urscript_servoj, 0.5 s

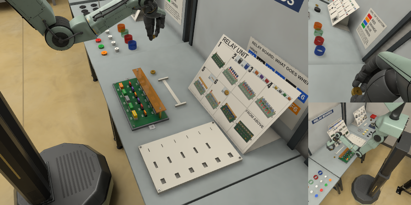R joints 4 18 94 26 -86 -43, 651 60 219, 1 0 -100, 73 69 0, 16, tips 19 36 149, 31 70 150, 8 71 149, -13 52 67. Torso joints 813. Base. Camera 227 -876 784, 30 64 -71, 91 -42 -1
servoj([0.0764, 0.3223, 1.6388, 0.4588, -1.4948, -0.7583])
rq_move(219)
set_thumb([0.019, 0.036, 0.149])
set_index([0.031, 0.070, 0.150])
set_middle([0.008, 0.071, 0.149])
set_ring([-0.013, 0.052, 0.067])
set_torso([0.813])
set_base([0.000, 0.000, 0.0000])

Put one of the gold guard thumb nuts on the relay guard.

servoj([0.1417, 0.3477, 1.5202, 0.6157, -1.6292, -1.1555])
rq_move(252)
set_thumb([0.022, 0.053, 0.144])
set_index([0.029, 0.061, 0.147])
set_middle([0.007, 0.065, 0.147])
